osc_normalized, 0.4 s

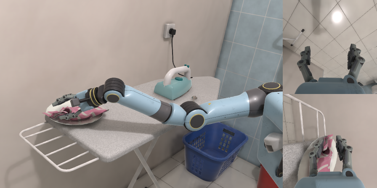R 879 -183 942, 81 -26 -53, 42 -38 83, 39. L 501 241 587, 0 0 -100, 0 100 0, 104. Camera 704 738 1426, -11 -91 -39, -99 7 12

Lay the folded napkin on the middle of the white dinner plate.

[-0.114, 0.030, 0.182, 0.002, -0.001, 0.005, -0.05, 0.000, 0.000, 0.000, 0.000, 0.000, 0.000, -1.00]
